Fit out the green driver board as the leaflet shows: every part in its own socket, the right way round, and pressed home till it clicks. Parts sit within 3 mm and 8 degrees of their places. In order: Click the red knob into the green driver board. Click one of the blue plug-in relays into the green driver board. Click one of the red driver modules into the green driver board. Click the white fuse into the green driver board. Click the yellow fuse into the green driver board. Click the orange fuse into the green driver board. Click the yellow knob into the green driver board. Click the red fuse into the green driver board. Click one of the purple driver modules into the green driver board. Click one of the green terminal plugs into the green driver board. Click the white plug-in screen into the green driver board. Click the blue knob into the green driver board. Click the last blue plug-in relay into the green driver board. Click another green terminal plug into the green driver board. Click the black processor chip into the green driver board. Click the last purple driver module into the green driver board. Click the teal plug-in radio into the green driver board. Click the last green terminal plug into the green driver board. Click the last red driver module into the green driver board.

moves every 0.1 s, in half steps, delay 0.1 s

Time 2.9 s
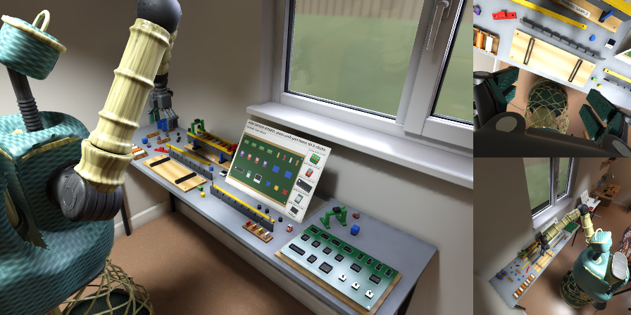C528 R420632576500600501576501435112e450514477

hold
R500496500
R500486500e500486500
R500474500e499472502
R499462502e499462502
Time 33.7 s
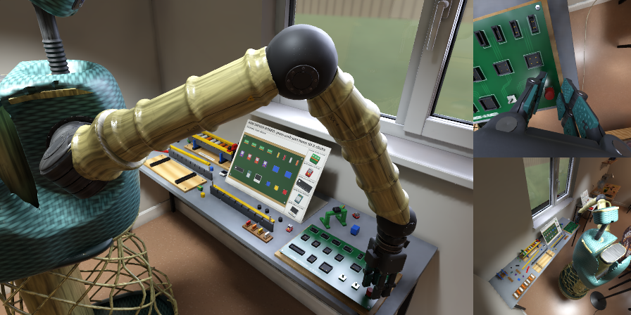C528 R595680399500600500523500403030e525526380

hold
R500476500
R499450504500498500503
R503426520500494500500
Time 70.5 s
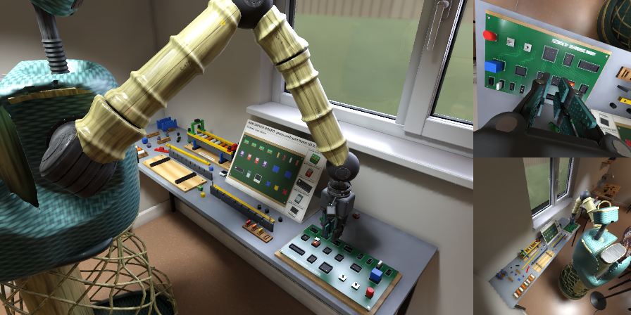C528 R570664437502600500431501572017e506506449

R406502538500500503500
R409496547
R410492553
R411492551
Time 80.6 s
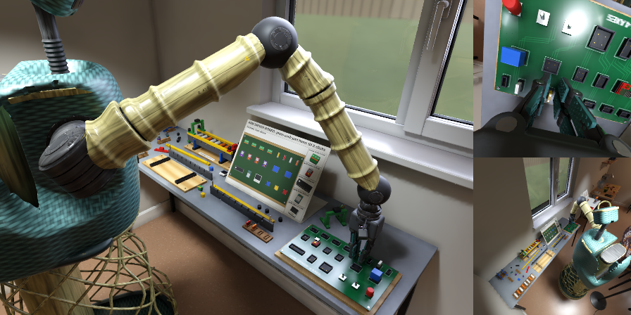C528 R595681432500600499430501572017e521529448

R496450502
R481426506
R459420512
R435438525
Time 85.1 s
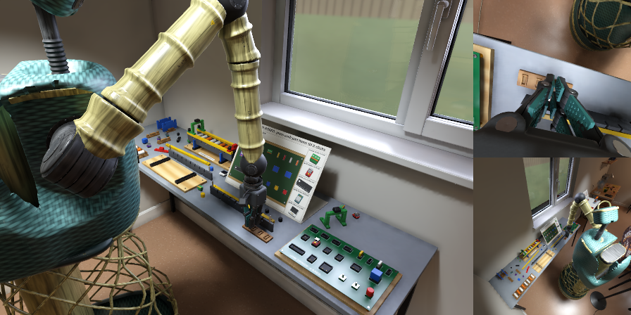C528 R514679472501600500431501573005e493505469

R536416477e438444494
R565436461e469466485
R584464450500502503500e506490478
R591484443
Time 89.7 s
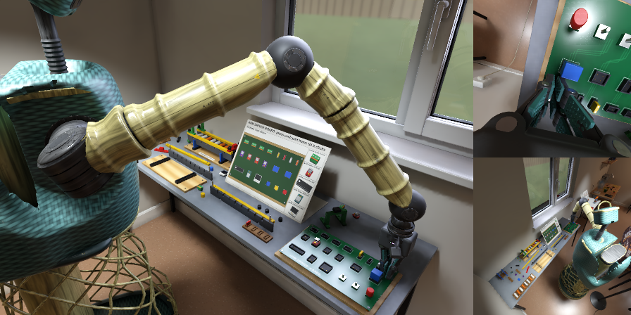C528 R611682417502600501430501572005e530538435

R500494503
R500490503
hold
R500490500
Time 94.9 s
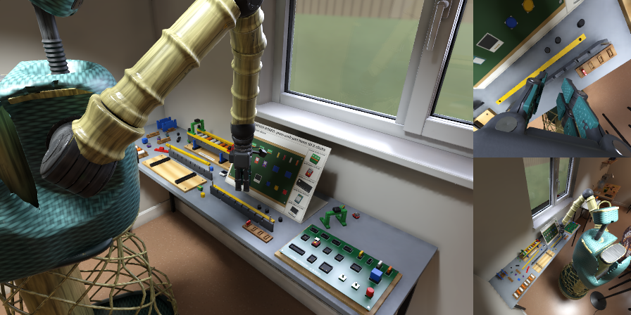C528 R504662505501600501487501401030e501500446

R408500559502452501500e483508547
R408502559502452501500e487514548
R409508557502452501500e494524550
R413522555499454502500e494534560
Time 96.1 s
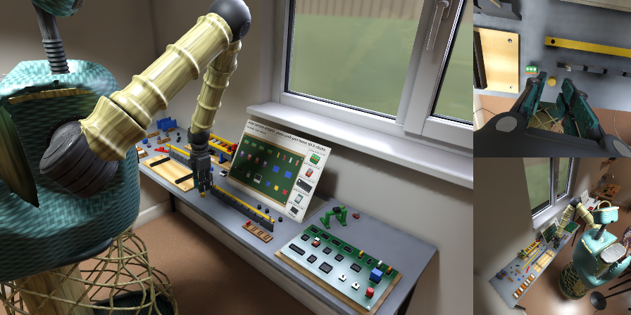C528 R464681530500600500557500418030e495518480

hold
hold
hold
R500516500e516522499
R502530501e534544498
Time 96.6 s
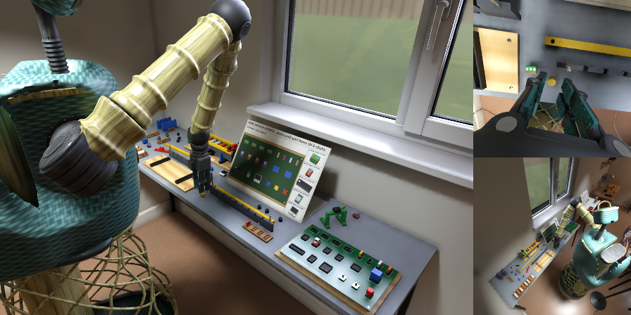C528 R464681530500600500557500418030e495519480

R502534501e541552495
R502530501e536550494
R500520500e524534495
R500510500e507514500
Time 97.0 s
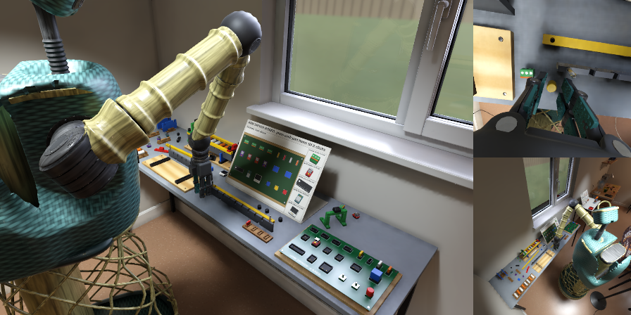C528 R464688530500600500557500418030e503529479

Re500504503
hold
hold
R498500499498500499470
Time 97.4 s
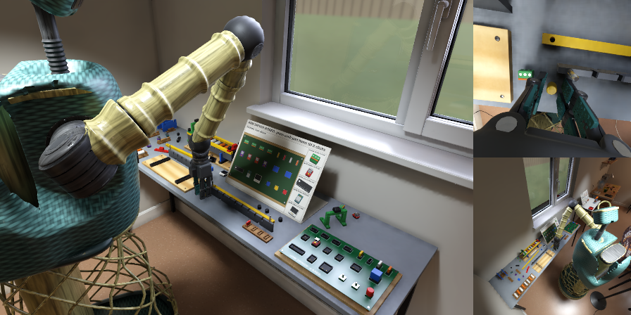C528 R464689530500600500557500418030e504530479

hold
R499500502500500500500
hold
hold
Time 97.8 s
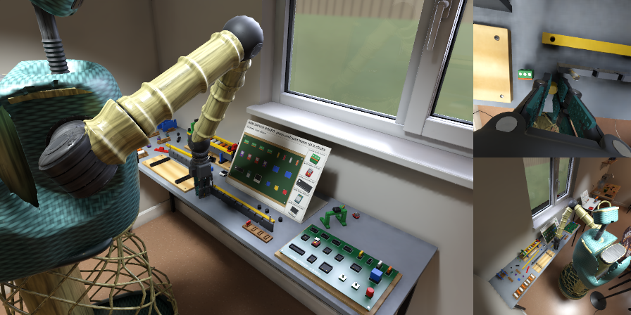C528 R464689530501600500557499418015e504530480

hold
R500476500
R500448500e504466468
R500418500e506450448
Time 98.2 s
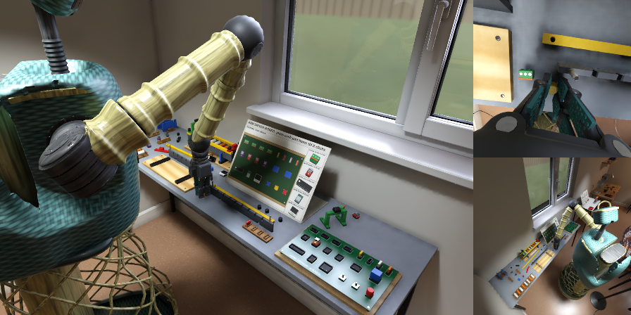C528 R464688530500600500557500418014e504529479

R505404494e509444433
R524410473e518446414
R545426451499498502500e529454400
R561450436e535470394
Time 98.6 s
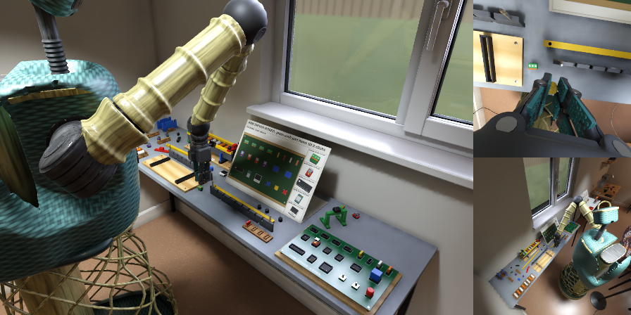C528 R466669528501600500557500418014e506517465

R570472427500498500500e535482397
R575486424500496500500e534492399
R576494422e530494401
R578498420498498499500e526500403
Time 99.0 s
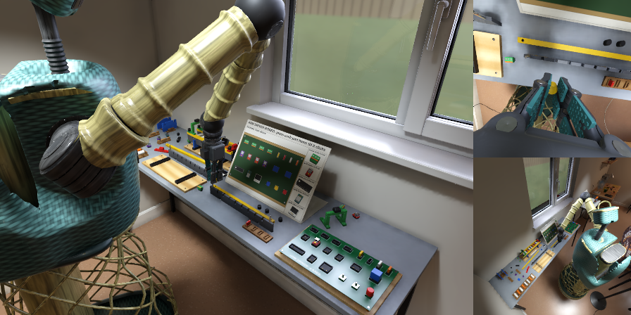C528 R481661513500600501558501419014e513512442

R576500419498498499500e522502402
R575500421498496499500e519504403
R574500423e515506402
R575500424498498499500e510508401
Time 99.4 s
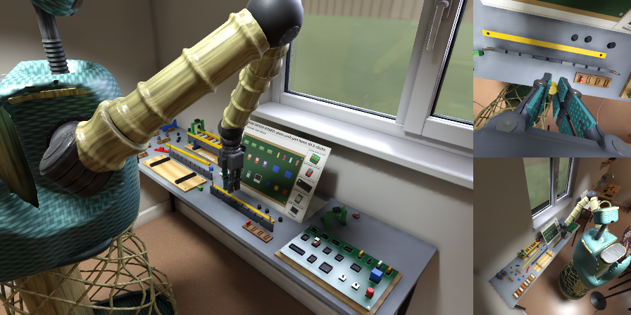C528 R497661495500600501560501420014e519513419

R575500424498498499500e506510403
R575498424498496499500e503510404
R574498423e499512406
R574500423500498500500e495514408
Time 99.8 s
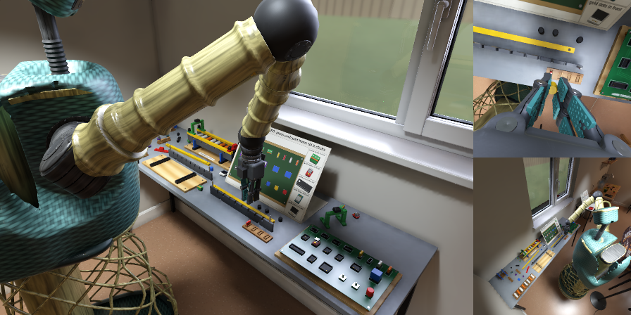C528 R514661478500600500562500422014e521515396

R574500423500498500500e493518408
R575500424498496499500e491520414
R575500424e488520417
R574500425498498499500e488522422
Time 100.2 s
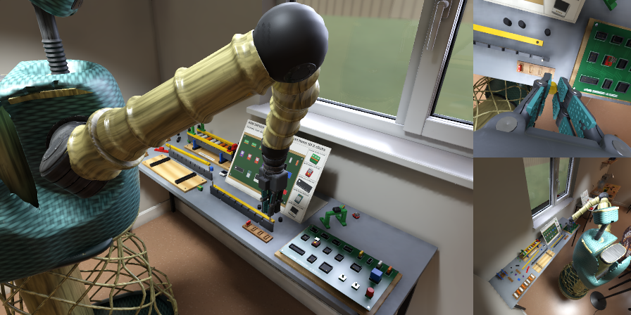C528 R530661461499600501564501423014e520519375

R575500424498498499500e485522425
R575498424498496499500e485524429
R575498424e484524434
R575500424498498499500e484524441
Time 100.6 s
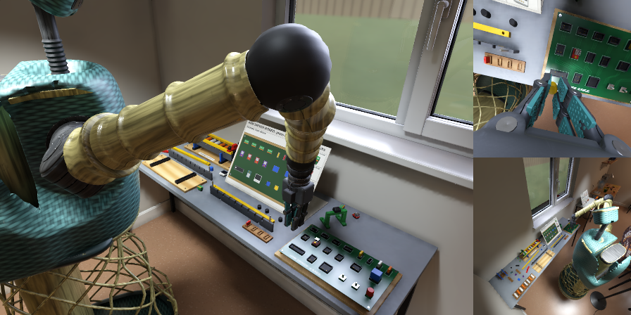C528 R547661444499600500566501424014e517525358

R574500425498498499500e484526447
R574500425500496500500e485526449
R574502425e487526453
R575508424500498497500e491530461
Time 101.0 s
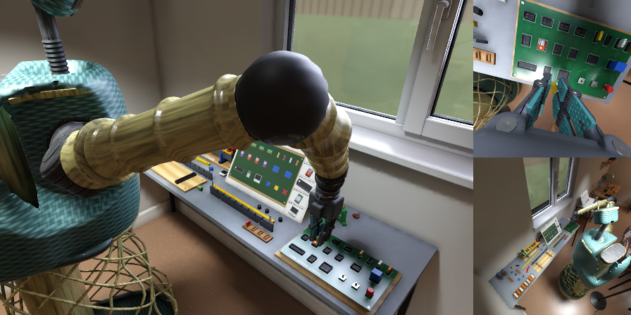C528 R563661427499600501567501426014e513531345

R572518429500498497500e497532470
R560528438498498499500e503532482
R548536451498498499500e509532491
R534540468e513528499
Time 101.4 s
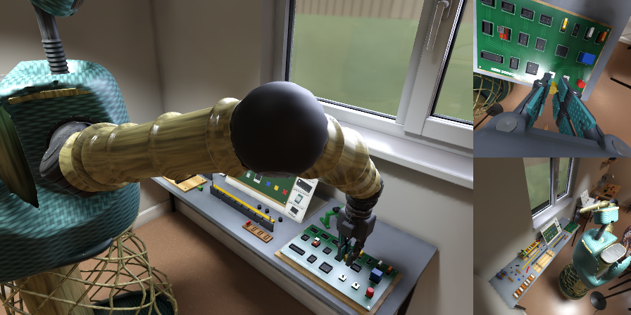C528 R578665411499600501568501427014e512539338

R519540481e514522505
R507532493e511514508
R501524498e508510506
R499514502e505506504
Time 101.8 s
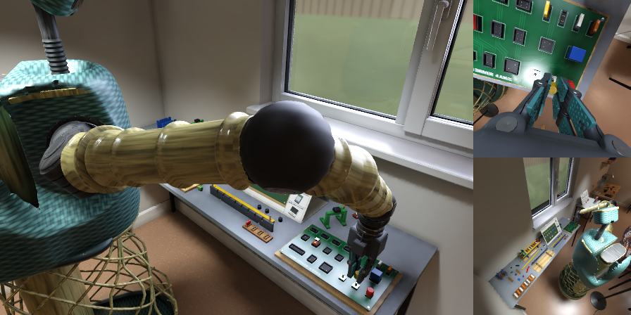C528 R583674406499600501569501427014e515544338

R499506502
R500500503
hold
hold
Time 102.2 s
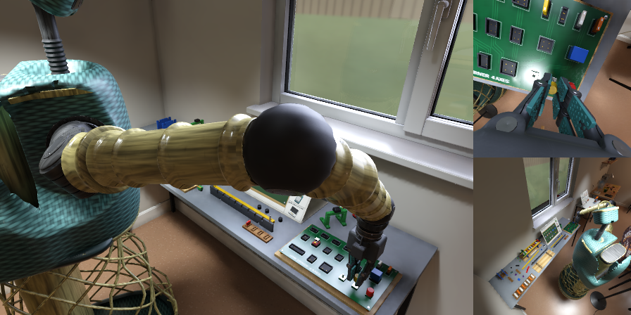C528 R583676406500600500569501427014e516545339

hold
R500500503
hold
hold
R500500500
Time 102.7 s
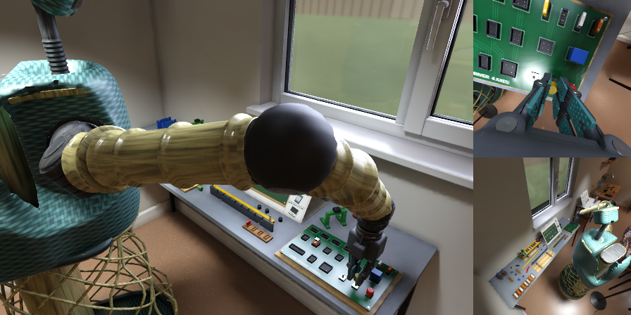C528 R584676406500600500569501427014e516545339

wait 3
R498508499
R498518499
R502516501
hold
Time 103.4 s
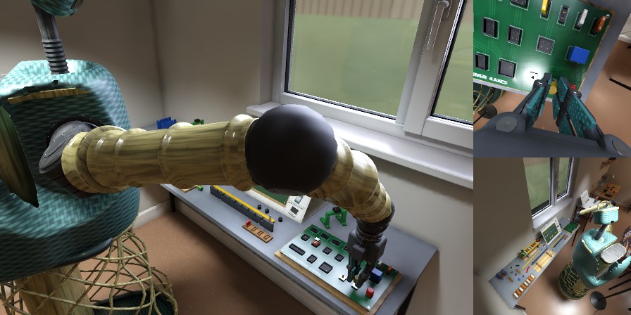C528 R584678406500600500569501427014e517546340

R500502503
R499502502
R497502500
R497502500
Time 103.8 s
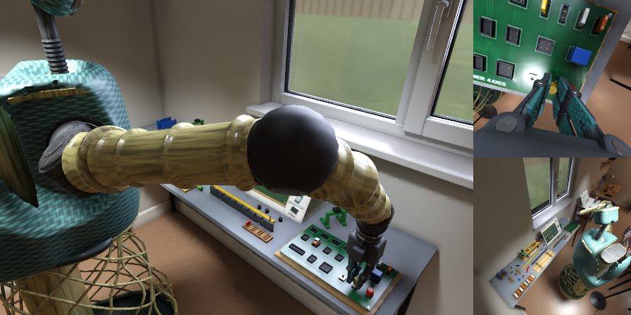C528 R584679406500600500569500427014e517546340

R497506500
R500514500
R501522498
R500524500e506514502
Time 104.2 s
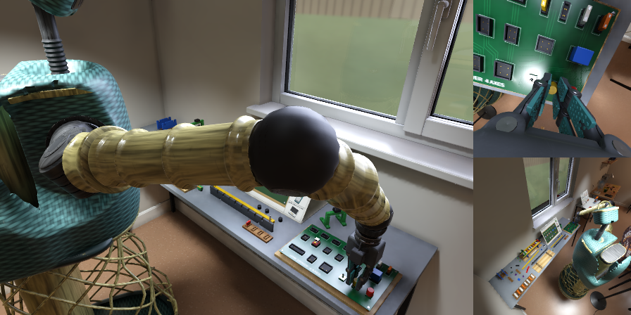C528 R584681406500600500569500427014e518547341

R500522500e506514502
R498520499
R500508500
R500494500
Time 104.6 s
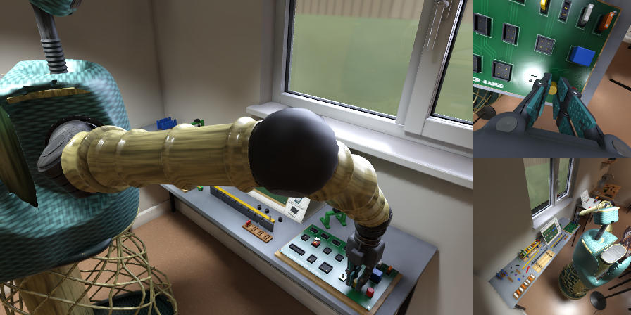C528 R584681406500600500569500427014e518547341

R500492500
hold
R500490500
hold
R500490500500500500516
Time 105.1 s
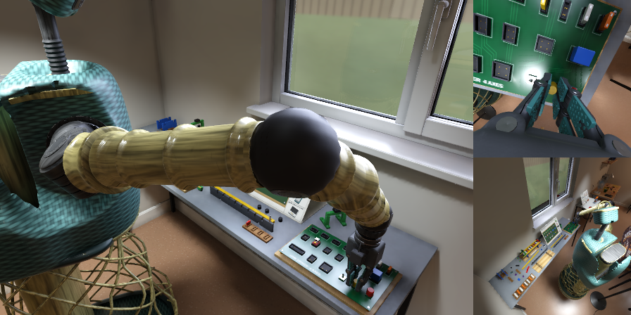C528 R584681406500600500569500428014e518547341

hold
hold
hold
hold
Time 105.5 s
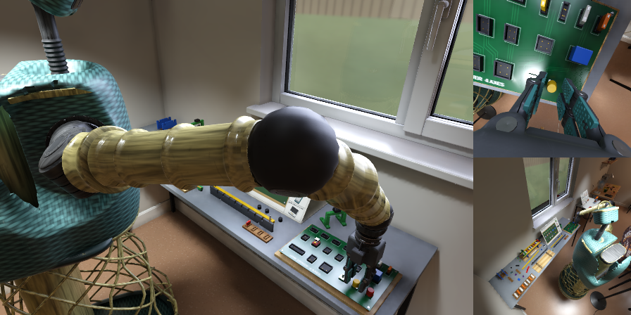C528 R584680406500600500569500427031e517546340

R499500502
hold
hold
hold
R499476502
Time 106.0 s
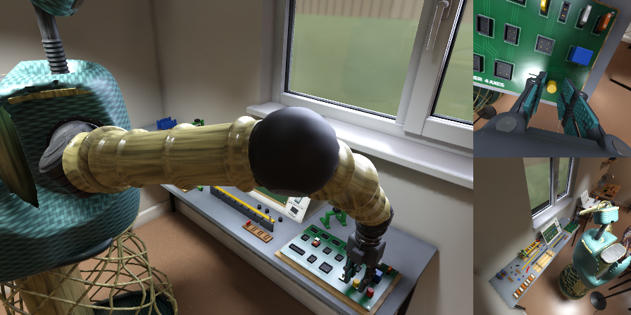C528 R584680406500600500569500427030e518546341

R496450505498500499487e484480488
R481426519e476466485
R463420535e475458490
R442440552
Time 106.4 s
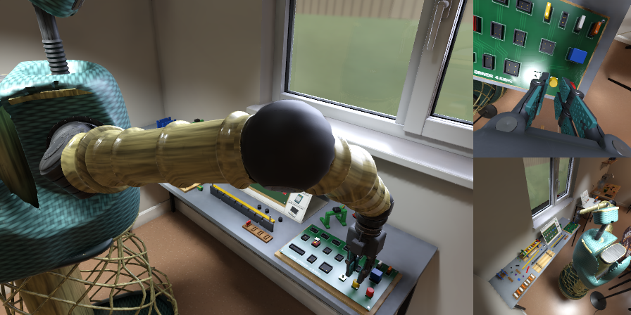C528 R582671407500600500569500427017e514542338

R429468564
R423488572e503468530
R420496576e509474536
R420498576e513474544
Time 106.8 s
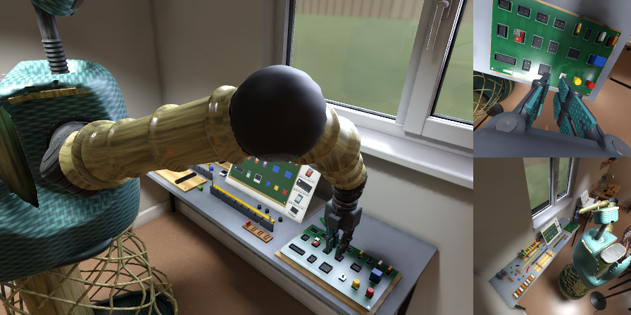C528 R568662420501600500569499427017e512533342

R420498576e515474548
R420500576e516474553
R419500574e515474558
R420500576e516476563
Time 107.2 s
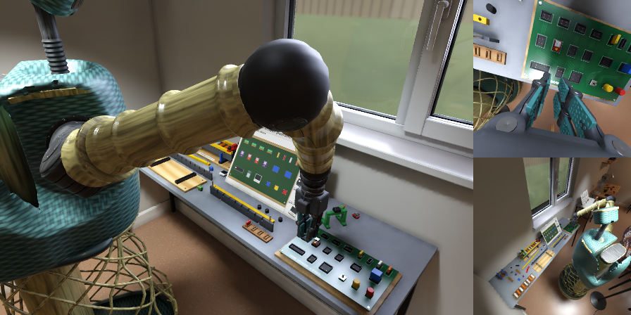C528 R551662437501600499569499427017e515527353

R421500574e517478569
R420500576e516478573
R420500576e515480578
R419500574e514482582
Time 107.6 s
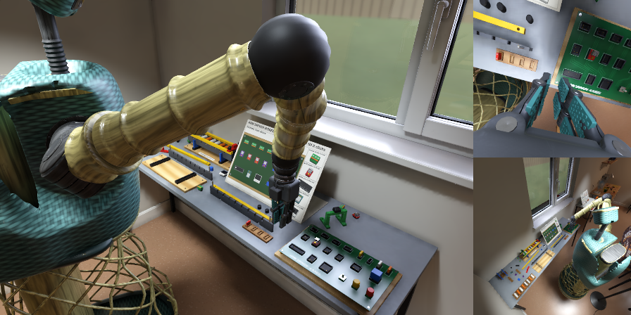C528 R533662453501600499569499427017e519521368

R421502574e513482584
R424512571e515492592
R429526567e517502596
R446544550e521518587
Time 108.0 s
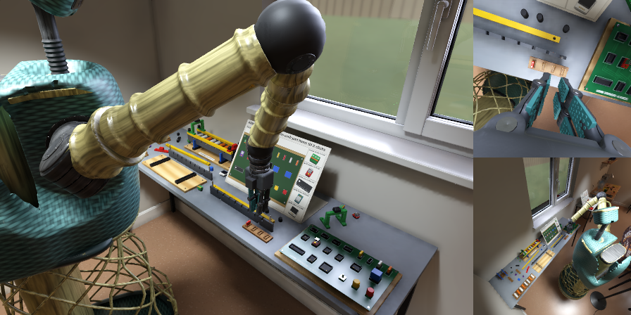C528 R516663469501600499569499427017e521517389

R464560533e525532575
R483560517502498501500e524538552
R493550507e519534531
R499536502e514526515
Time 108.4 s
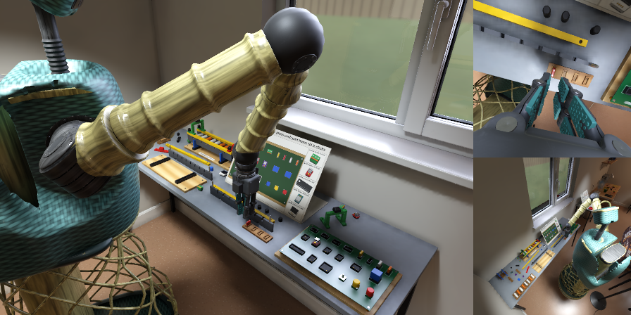C528 R508675477500600499569499428017e526523406

R500524500
R500514500
R500508500
hold
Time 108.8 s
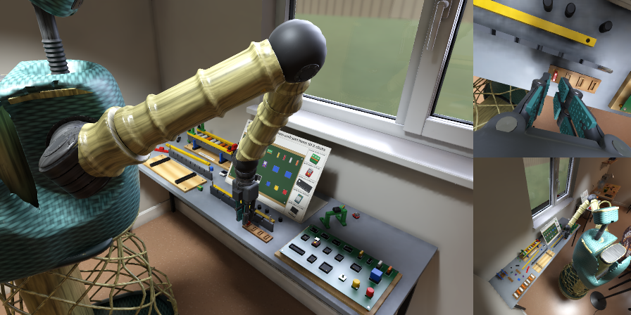C528 R507681477500600500569500428017e528527409

R501500498
hold
hold
R499494502
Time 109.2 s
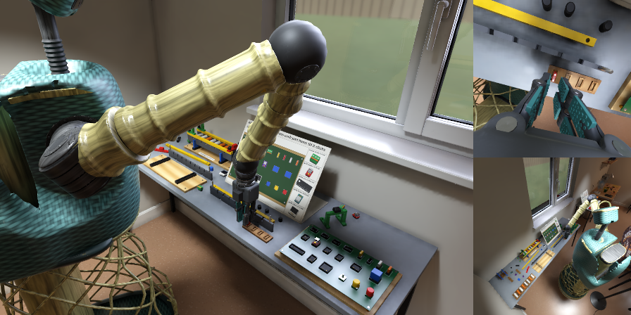C528 R507681477500600500569500428017e528527409

R499488502
R500482500
R500480500500500500540
R500480500500502500540
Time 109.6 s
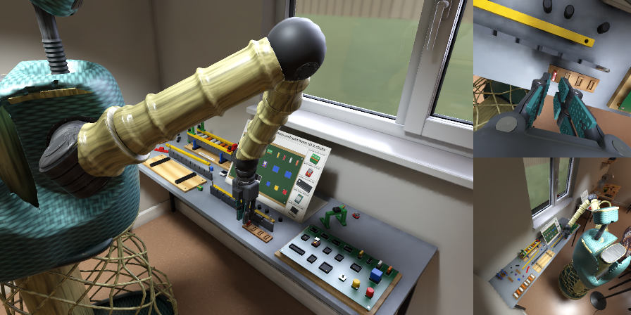C528 R507679477500600500570500428017e527525408

R500480500500500500540
R500484500500500500540
R498490499500500500540
R497496500500500500539
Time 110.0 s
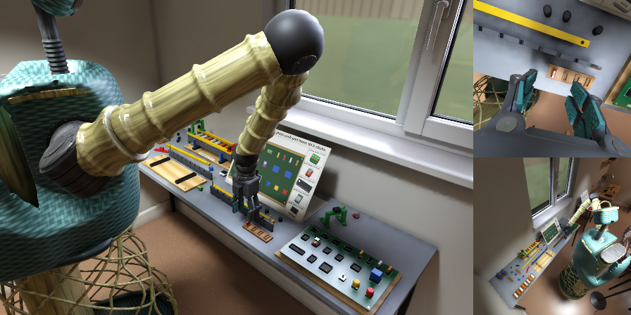C528 R508675477500600500569500428071e526522406

hold
hold
R500500500
R500502500500500500460
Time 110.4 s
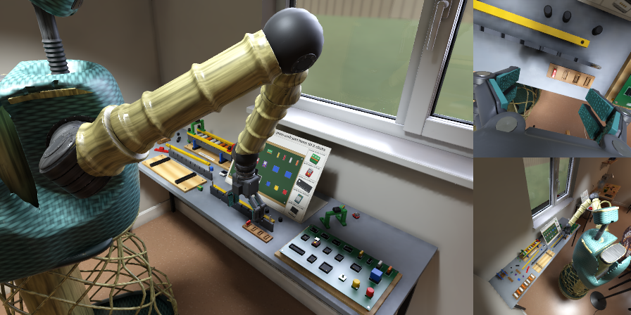C528 R507674477500600500569500428110e526522406

R500506500500500500460e506510499
R500514503500500500460
R500522503500500500460
R499524502500498500460
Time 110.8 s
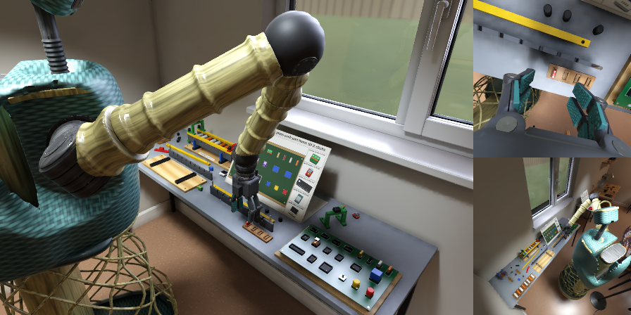C528 R507676477500600500569500428066e527524406

R500520500500500500463
R500516500
R500510500
hold
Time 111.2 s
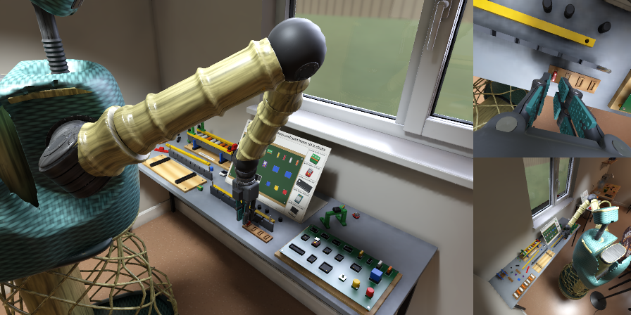C528 R507681477500600500569500428017e528527409

hold
R500500503
R500500503
hold
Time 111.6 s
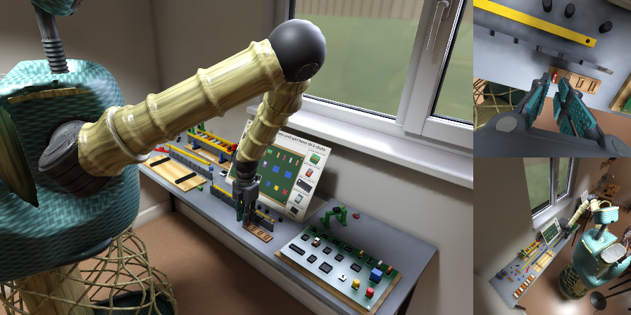C528 R508681477500600500569500428017e528527409

R498498499
R498494499
R500490500
R500484500
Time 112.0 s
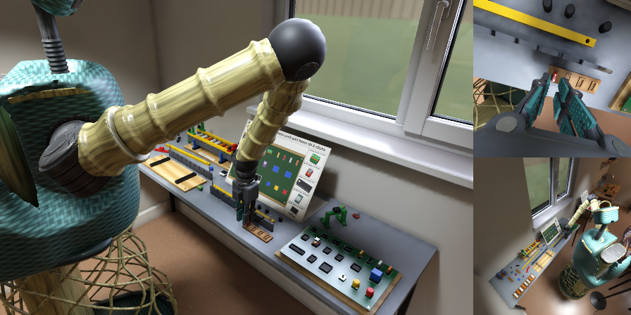C528 R507680477500600500569500428017e528527409

R500480500500498500540e494490488
R500478500500500500540e493490485
R500480500500500500540e493488485
R500484500500500500540
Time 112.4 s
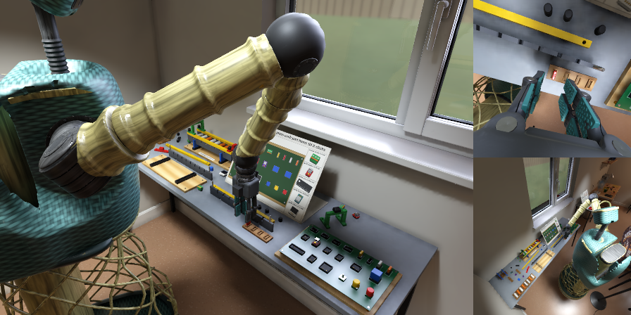C528 R507676477500600500569500428051e527524407

R499490502497500500540
R497496500497500500538
R500500500500500500500
R500500500
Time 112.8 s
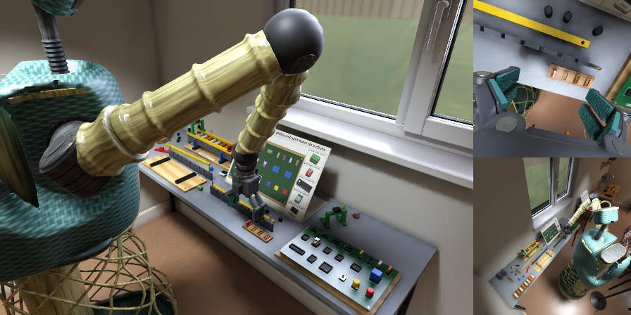C528 R507674477500600499570499428110e526522406

hold
R499500502500500500460
R500506500500500500460
R500514500500500500460
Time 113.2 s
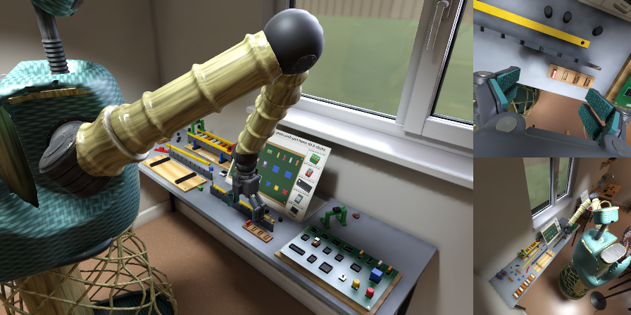C528 R507675477500600500570500428106e526522406

R500522500500500500460
R501526498500500500460
R501522498500500500460e508518506
R500514500e508514503
